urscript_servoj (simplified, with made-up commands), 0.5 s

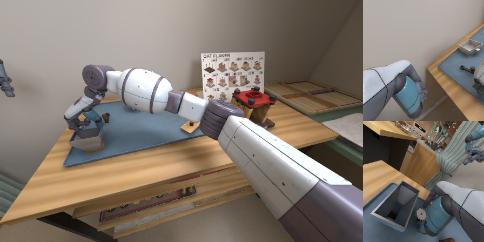R joints 114 -1 -71 76 89 -70 -26, 693 346 34, 1 3 -100, -14 99 3, 28, tips 22 24 153, 22 92 155, 9 54 93. L joints 142 81 -85 99 84 -75 18, 721 559 212, 0 0 -100, -100 0 0, 0, tips 30 -54 100, 26 -59 153, 8 -54 93. Torso joints 279. Camera 264 -9 400, 78 -8 -62, -11 -99 0
right: servoj([1.9811, -0.0129, -1.2464, 1.3301, 1.5488, -1.2130, -0.4595])
right: rq_move(195)
right: set_thumb([0.022, 0.024, 0.153])
right: set_index([0.022, 0.092, 0.155])
right: set_middle([0.009, 0.054, 0.093])
left: servoj([2.4838, 1.4189, -1.4855, 1.7263, 1.4695, -1.3061, 0.3197])
left: rq_move(255)
left: set_thumb([0.030, -0.054, 0.100])
left: set_index([0.026, -0.059, 0.153])
left: set_middle([0.008, -0.054, 0.093])
set_torso([0.279])

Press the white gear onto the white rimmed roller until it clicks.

right: servoj([1.9759, -0.0136, -1.2491, 1.3337, 1.5434, -1.2094, -0.4566])
right: rq_move(206)
right: set_thumb([0.022, 0.030, 0.153])
right: set_index([0.023, 0.086, 0.155])
right: set_middle([0.009, 0.054, 0.092])
left: set_thumb([0.030, -0.055, 0.100])
left: set_index([0.025, -0.059, 0.154])
left: set_middle([0.009, -0.054, 0.093])
